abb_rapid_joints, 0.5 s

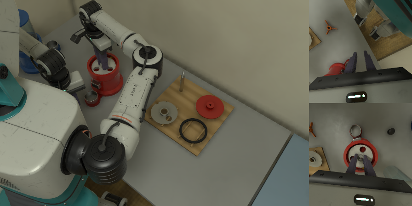R joints 88 1 -89 64 -92 89 -84, 516 29 128, 0 0 -100, 55 83 0, 24. L joints 93 19 -94 128 -90 86 -23, 272 31 136, 0 0 -100, -75 67 0, 28. Torso joints 358. Base. Camera -147 -428 996, 53 19 -83, 33 -94 0
T_ROB_R: MoveAbsJ [87.6,1.3,-89.4,64.0,-92.4,89.5,-83.9], vmax, fine, tool0;
T_ROB_R: g_MoveTo 23.7;
T_ROB_L: MoveAbsJ [92.8,18.6,-94.1,127.5,-90.0,85.8,-22.9], vmax, fine, tool0;
T_ROB_L: g_MoveTo 27.6;
Set_torso [358.4];
Set_base [0.0,0.0,0.0];

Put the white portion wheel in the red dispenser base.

T_ROB_R: MoveAbsJ [87.3,1.3,-89.6,64.0,-92.7,89.0,-83.9], vmax, fine, tool0;
T_ROB_R: g_MoveTo 0.0;
